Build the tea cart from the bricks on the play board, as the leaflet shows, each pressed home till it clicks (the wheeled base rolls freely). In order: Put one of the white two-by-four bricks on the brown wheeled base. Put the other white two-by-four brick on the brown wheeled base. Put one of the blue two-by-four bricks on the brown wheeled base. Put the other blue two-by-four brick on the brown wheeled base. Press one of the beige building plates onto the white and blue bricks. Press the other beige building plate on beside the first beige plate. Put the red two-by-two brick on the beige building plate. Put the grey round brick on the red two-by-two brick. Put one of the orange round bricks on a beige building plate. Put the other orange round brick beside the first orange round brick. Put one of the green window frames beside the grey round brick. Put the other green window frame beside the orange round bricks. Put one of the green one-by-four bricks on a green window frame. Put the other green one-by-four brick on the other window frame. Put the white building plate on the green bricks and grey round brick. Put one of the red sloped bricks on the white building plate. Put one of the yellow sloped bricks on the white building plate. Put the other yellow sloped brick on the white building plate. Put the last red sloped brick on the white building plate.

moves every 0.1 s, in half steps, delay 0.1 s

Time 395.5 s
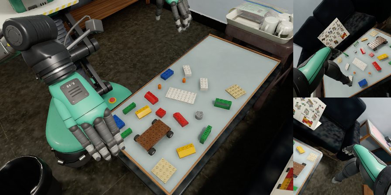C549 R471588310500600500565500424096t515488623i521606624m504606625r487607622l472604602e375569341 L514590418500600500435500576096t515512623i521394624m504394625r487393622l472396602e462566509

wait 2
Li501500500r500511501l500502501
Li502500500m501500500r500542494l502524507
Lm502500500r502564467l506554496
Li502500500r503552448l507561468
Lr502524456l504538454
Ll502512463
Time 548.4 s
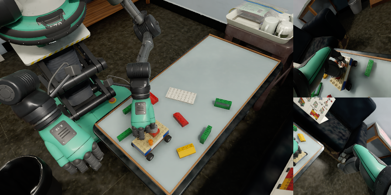C549 R459609304500600500577500436009t515535624i523559626m506559625r490540566l479539560e357580311 L483651345499600501499499600008t514466624i524443625m506443625r490457556l478458551e493614452

L497502497
L501500497
L506500500
L506500505
L502500506
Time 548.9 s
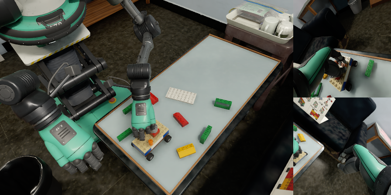C549 R459609304500600500577500436009t515535624i523559626m506559625r490540566l479539560e357580311 L484651345499600502499498600008t514466624i524443625m506443625r490457556l478458551e493614451

L495498504
L492498502
L495500497
hold
L501502497
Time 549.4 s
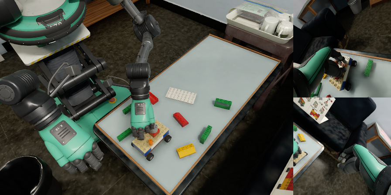C549 R459609304500600500577500436009t515535624i523559626m506559625r490540566l479539560e357580311 L483651345499600501499499600008t514466624i524443625m506443625r490457556l478458551e493614452

L502504499
L503504501
L501506504
L501508502
hold
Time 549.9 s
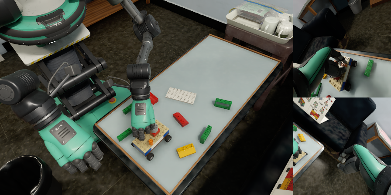C549 R459609304500600500577500436009t515535624i523559626m506559625r490540566l479539560e357580311 L483652345500600501499499600008t514466624i524443625m506444625r490457556l478458551e493614452

hold
hold
L499510503
L501512502
hold
hold
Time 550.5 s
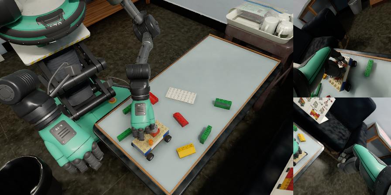C549 R459609304500600500577500436009t515535624i523559626m506559625r490540566l479539560e357580311 L483652345500600501499499600007t514466624i524443625m506444625r490457556l478458551e493614452

L501504502t500489497i499506498m500502500
L501498502t500492498i499504499
Lt500497499i500502499m500501499
L500500500t501501500i500499500m500500499
Lt501502500m500499499
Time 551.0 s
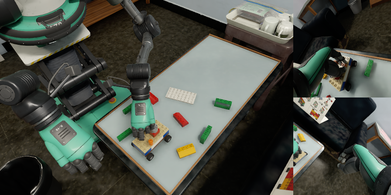C549 R459609304500600500577500436009t515535624i523559626m506559625r490540566l479539560e357580311 L483652345499600501499499600008t514466624i524443626m506443626r490457556l478458551e493614452

Lt501502500i499498500m500498500
Lt500502500i499498500m500497500
Lt500505500i500493500m500493500r500501501l500501501
Lt500507500i500491500m500491500r500500503l500500503
Lt501505500r500501504l500501504
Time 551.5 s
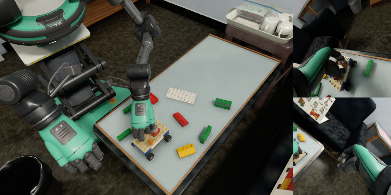C549 R459609304500600500577500436009t515535624i523559626m506559625r490540566l479539560e357580311 L483652345499600502499498600016t514470624i523439625m506439625r490457556l478459551e493614452

Li500496500r500501503l501501503
Lr500503504l501502504
Lr500502504l501501504
Ll501501504
Lr500500502
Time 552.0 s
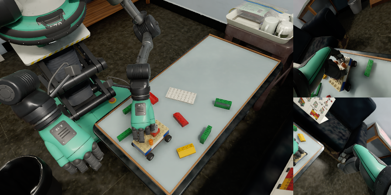C549 R459609304500600500577500436009t515535624i523559626m506559625r490540566l479539560e357580311 L483652345499600501499499600028t515475624i523432625m506432625r490460563l478461557e493614452

Lr500500502
hold
hold
L502482499
L502464499t500497500i500503500m500502500
L502450499t500495500i500505500m500504500
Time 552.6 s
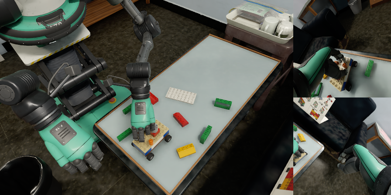C549 R459609304500600500577500436009t515535624i523559626m506559625r490540566l479539560e357580311 L484649345500600501499499600028t515475624i523432625m506432625r490460566l479461560e493614451

L503446501497500499500i500505500m500504500
L503460501t500496500i500506500m500504500
L500478500t500496500i500505500m500504500
Li500506500m500504500
Lt500496500i500506500m500504500
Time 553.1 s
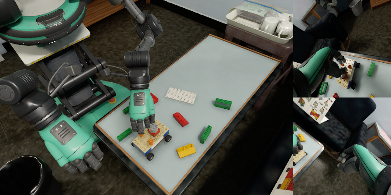C549 R459609304500600500577500436009t515535624i523559626m506559625r490540566l479539560e357580311 L484640345500600500499500600014t515468624i524440626m506438625r490460566l479461560e496613450

Lt500496500i500506500m500504500
Lt500496500i500506500m500504500
Lt500496500i500505499m500504500
Lt499496500m500504500
Lt499496500i500502500m500505500
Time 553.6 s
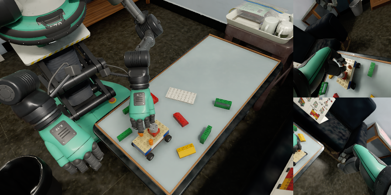C549 R459609304500600500577500436009t515535624i523559626m506559625r490540566l479539560e357580311 L484640345500600500499500600001t516463624i524449625m506444625r490460566l479461560e496613450

L500500500t500495500m500505500
L502516499t500497499i500501499m500501499
L504532501498500501500t502485495i498508497m500506497r500499499l500499498
L503536501t503473487i496513494m499512493r500500497l501500497
L501530502t505465480i495518491m498517490r500500497l501500497
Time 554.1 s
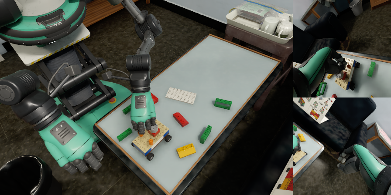C549 R459609304500600500577500436009t515535624i523559626m506559625r490540566l479539560e357580311 L485644345500600500499500600000t515457624i524450625m506449624r490460565l479461559e495613451

L498522501r500500497l501500497
L498514501m498515491r500500497
L498510501t505469482i496518491r500500497l500500498
L498510501i496519491r500500497l500500498
Li495519491r500499497l500499498
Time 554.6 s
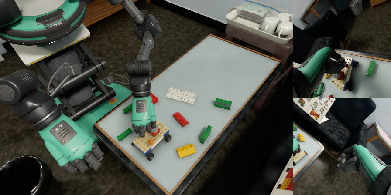C549 R459609304500600500577500436009t515535624i523559626m506559625r490540566l479539560e357580311 L484648344500600499499501600000t515454623i523450625m506451624r490460560l479461555e494614452

Ll500499498
Lr500499498l500499498
Lr500499498
Ll500499499
L499512504r500499499l500499499
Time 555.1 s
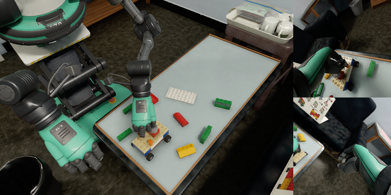C549 R459609304500600500577500436009t515535624i523559626m506559625r490540566l479539560e357580311 L484648344500600499499501600000t515454623i524452625m506451624r490459557l478459552e494614452

L499518504r499499499
Lr499498499
L499518504i494516492
hold
hold
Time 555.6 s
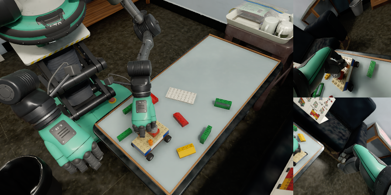C549 R459609304500600500577500436009t515535624i523559626m506559625r490540566l479539560e357580311 L484649344500600498499502600000t515454622i524453625m506451624r490457556l478458551e494614452

L500524506
L500528506
L500528506
hold
hold
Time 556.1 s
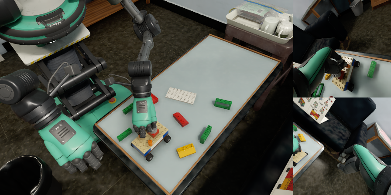C549 R459609304500600500577500436009t515535624i523559626m506559625r490540566l479539560e357580311 L485649344500600497499503600000t514454623i523453625m506451624r489457556l478458551e493614452

hold
hold
L495514510
L493500511t504478489i497510495m499509495r500501502l500501501
L494494508t502497498i500498499m500499499r500501504l500501503
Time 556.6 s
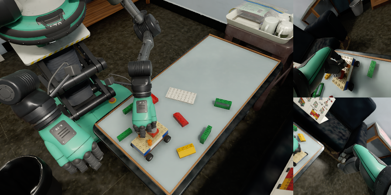C549 R459609304500600500577500436009t515535624i523559626m506559625r490540566l479539560e357580311 L485649344500600498499502600000t515454623i523453625m506451624r489457556l478458551e494614452

L499490504t500510501i500493500m500491501r501504507l501503506
L500476500t499512502i499490501m500491501r500502508l501502507
L499462498l501501505
L497450499i499495500
L498446501l500500501
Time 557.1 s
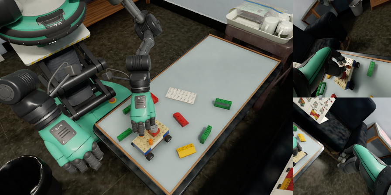C549 R459609304500600500577500436009t515535624i523559626m506559625r490540566l479539560e357580311 L484643345500600500499500600008t515464624i524442626m506441625r490460565l479461559e495614451

L498462501r500500501
hold
hold
hold
Lt500501500i500498501m500501500
Lt500511502i500486503m499508493
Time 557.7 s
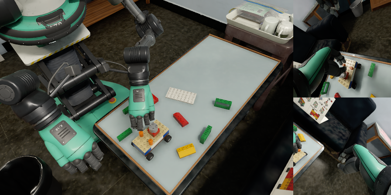C549 R459609304500600500577500436009t515535624i523559626m506559625r490540566l479539560e357580311 L484636345500600500499500600010t515466624i523441625m507441625r490460566l478461559e496613449

Lt500527502i497470503m499517476
Lt500538500i494461499m499515460
Lt500536497i494468496m501506461
Li494482495m501500476
hold
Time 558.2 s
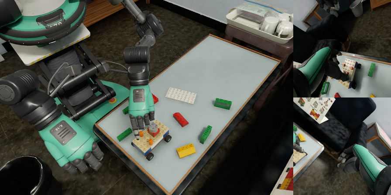C549 R459609304500600500577500436009t515535624i523559626m506559625r490540566l479539560e357580311 L484636345500600500499500600063t515506625i518398625m506458581r490460566l478461559e496613449

Lm500499496
hold
Li500497499
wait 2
L519504509500494500500t500493501i500505501
L543508518500484500500t500491501i500508501
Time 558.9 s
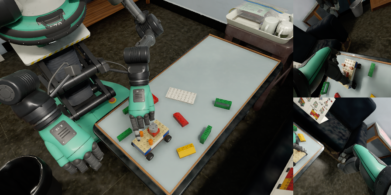C549 R459609304500600500577500436009t515535624i523559626m506559625r490540566l479539560e357580311 L484636345500600500499500600071t515512623i515395624m506456575r490460566l478461559e496613449

L566512529500474500500t500492501i500508501
L582514541500468500500t500494500i500500499
L597514547500462500500i500496498
L606514548500458500500t500498500i500495498
L607518548500456500500i500495498
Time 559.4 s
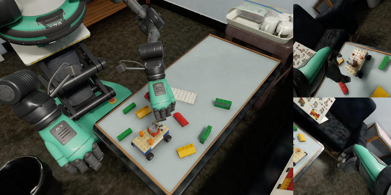C549 R459609304500600500577500436009t515535624i523559626m506559625r490540566l479539560e357580311 L502640354499600499475500597054t515501624i515407627m506456575r490460566l478461559e497611460

L607522548502456499500i500496498
L605520546501456497500t500499500i500493498
L604518545501456497500t500489501i500501500m500500498r500500499l501499499
L607518546501456497500t500500501i500493498m500500499r501500500l501500500
L607518546500456500500t500502500i500496498
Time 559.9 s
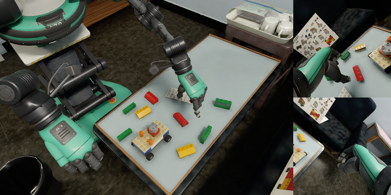C549 R459609304500600500577500436009t515535624i523559626m506559625r490540566l479539560e357580311 L531645366500600500438500578052t515498624i515407627m506456574r490460566l478461559e497609468

L606516548500456500500i500494498m500500501
L603514547501458497500i500496498
L592514544501462497500i500496498r499500500
L577514537499468498500i500496498
L554516525499478498500t500495500i500497499
